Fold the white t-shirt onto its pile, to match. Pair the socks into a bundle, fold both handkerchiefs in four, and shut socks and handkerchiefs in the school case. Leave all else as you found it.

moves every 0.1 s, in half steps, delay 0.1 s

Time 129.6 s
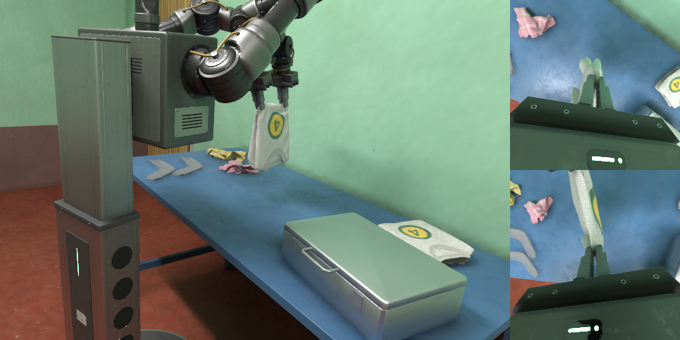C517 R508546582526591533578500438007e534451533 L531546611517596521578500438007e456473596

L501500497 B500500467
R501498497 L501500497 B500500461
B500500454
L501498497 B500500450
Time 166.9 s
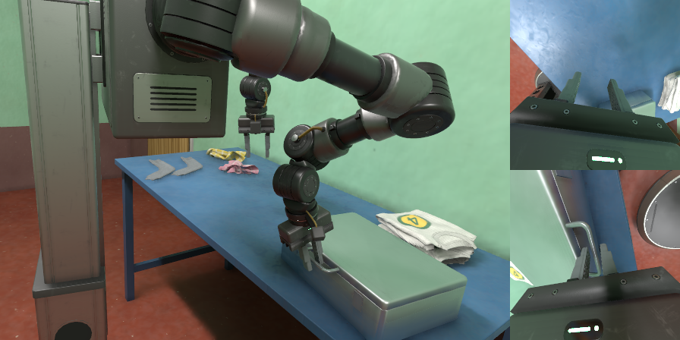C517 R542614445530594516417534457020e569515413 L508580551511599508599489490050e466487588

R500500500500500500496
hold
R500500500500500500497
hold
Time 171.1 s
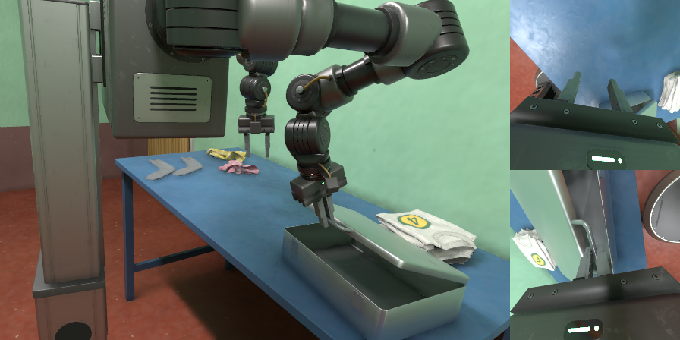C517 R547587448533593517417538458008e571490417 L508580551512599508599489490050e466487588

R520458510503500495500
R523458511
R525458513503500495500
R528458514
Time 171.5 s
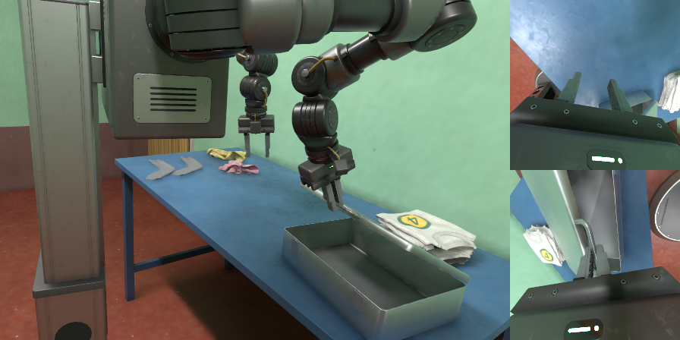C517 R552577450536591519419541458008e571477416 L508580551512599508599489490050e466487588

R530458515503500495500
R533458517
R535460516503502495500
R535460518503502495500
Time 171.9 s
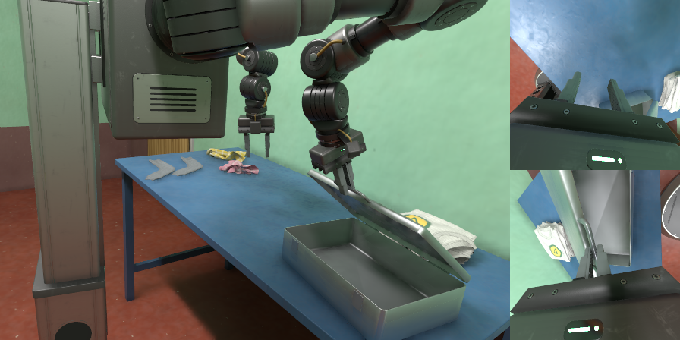C517 R558569453538590520420543459008e571471412 L508580551512599508599489490050e466487588

R538462519503500495500
R540462520503500495500
R541464522503500495500e499472479
R541466522503500495500e498472482
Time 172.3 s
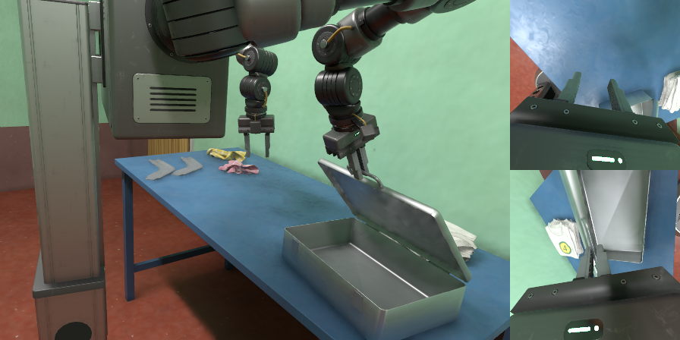C517 R566561457541589521421546460008e571465408 L508580550512599508599489490050e466487588

R543470522503500497500
R544470524503500497500
R544474524503500495500
R544476524503500495500
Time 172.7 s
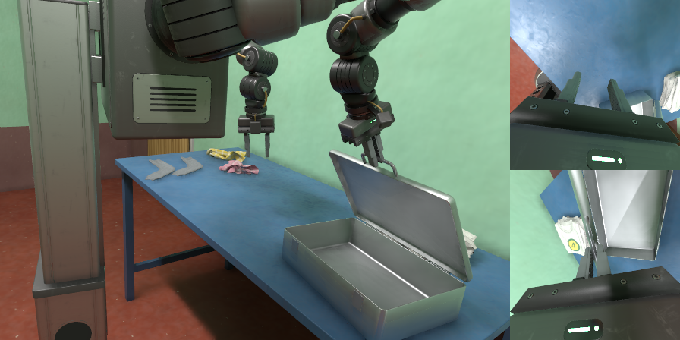C517 R576554462544587523423550461008e571460403 L508580550512599508599489490050e466487588

R544478524503500495500
R544480524503500495500e505508490
R544482524503500495500e506508492
R543484522503500497500e503504495
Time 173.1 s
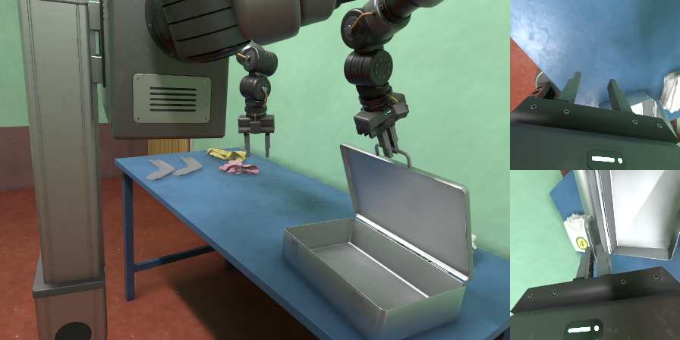C517 R584550466546585524424552461008e572460401 L508580550512599508599489490050e466487588

R541488522503500497500
R539490521503500495500
R537492522
R537492522501500496500
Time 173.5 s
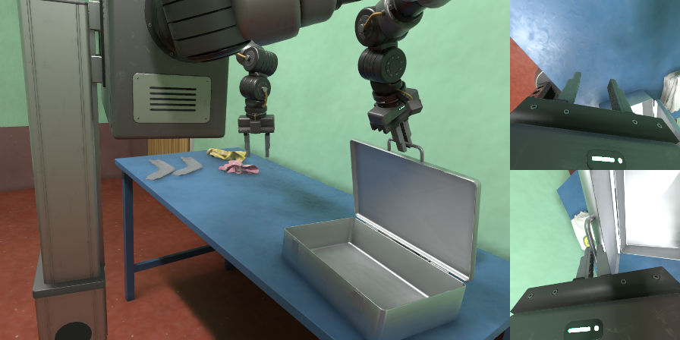C517 R593547470549584525425555462008e572461400 L508580550512599508599489490050e466487588

R536494520503500495500
R533496518
R531496517
R528498516501500497500
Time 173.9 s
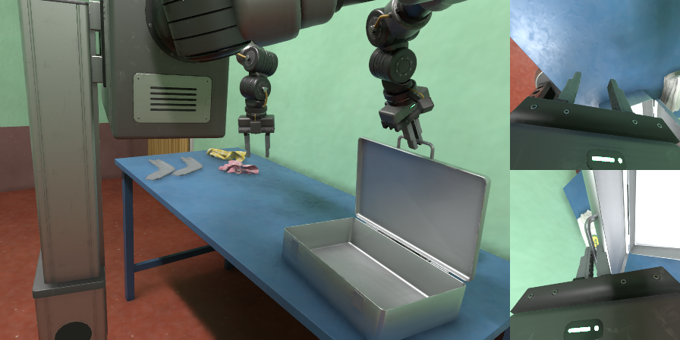C517 R600546474550583526426557463008e572462401 L508580551512599508599489490050e466487588

R524500515
R521500512501500497500
R511500509501498497500
hold
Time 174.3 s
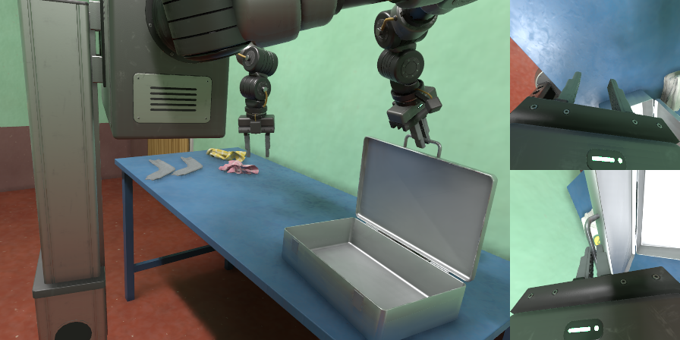C517 R606546477551582526427558464008e573464403 L508580550512599508599489490050e466487588

hold
hold
R501500502500500500500
R506502504
R509502508
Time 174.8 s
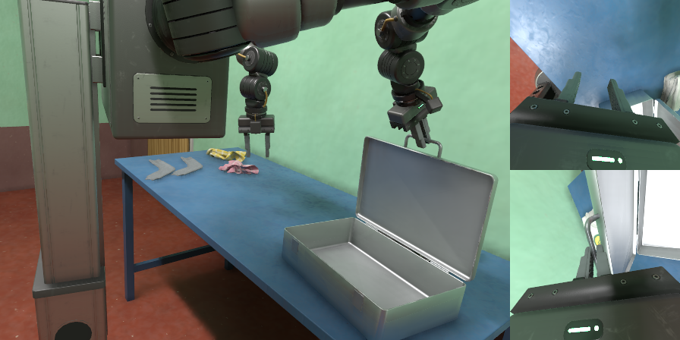C517 R606546477552581527427558463008e573464403 L508580550511599508599489490050e466487588

R509502508499500503500e497496509
R509502508
R509502508
R509504508
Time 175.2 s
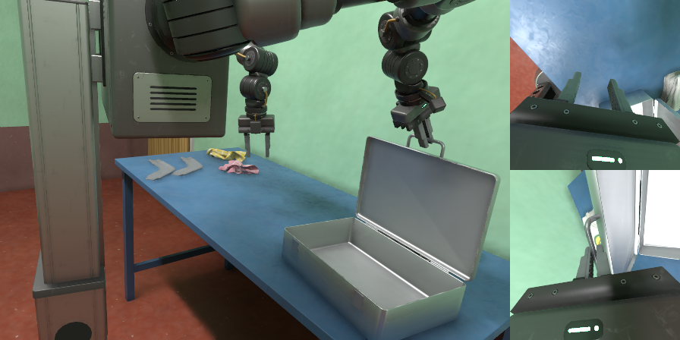C517 R608546478551582526427557463008e572464404 L508580550511599508599489490050e466487588

R511504507
R511504507
R496500499
hold
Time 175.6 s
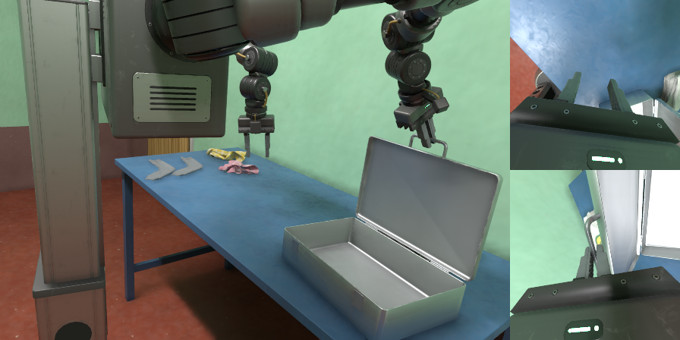C517 R610546479551582526427557463008e572464405 L508580550511599508599489490050e466487588

hold
hold
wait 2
R501502502
R504504505499498498500
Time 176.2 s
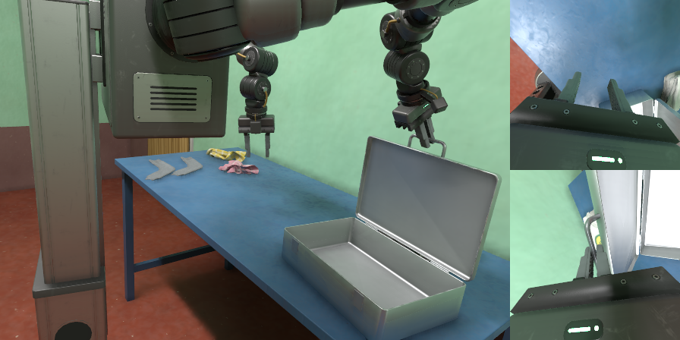C517 R609546479551582526427557463008e572464405 L508580550511599508599489490050e466487588

R508504506
R509504508
R511506507
R511506507
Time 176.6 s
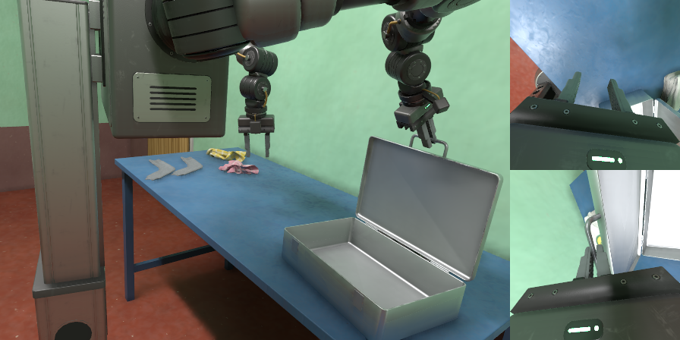C517 R611546480552581526427558463008e572465405 L508580550512599508599489490050e466487588

R509506508
R509506508
R509506508
R509506508
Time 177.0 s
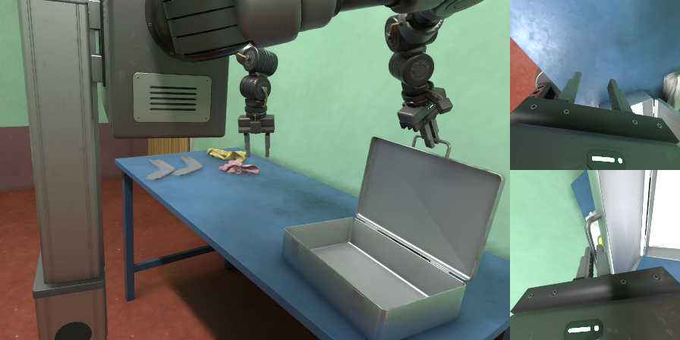C517 R613546481552581526427558463008e572466407 L508580550512599508599489490050e466487588

R511506507
R509506508
R508506506
R508506506
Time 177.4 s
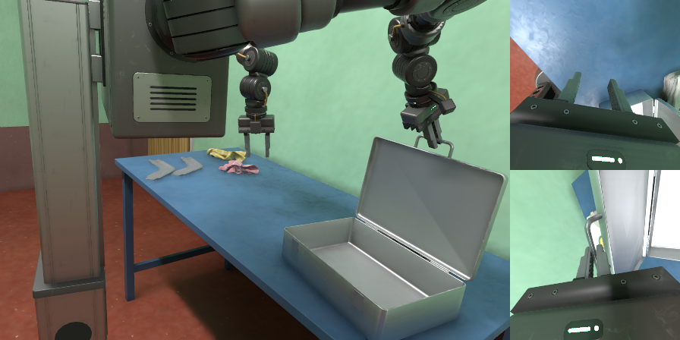C517 R616546482552581526427558463008e572467408 L508580550512599508599489490050e466487588

R509506508
R509508508
R509508508
R508508506498498501500
